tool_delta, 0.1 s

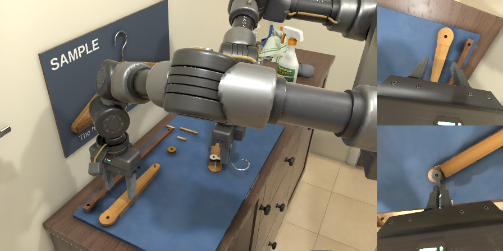R 98 619 755, 0 100 0, 41 0 91, 7. L -166 602 619, 0 100 0, -88 0 47, 55. Camera 675, 0 56 83, 100 0 0

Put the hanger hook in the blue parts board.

R493492501500500508493 L500501500500500501500
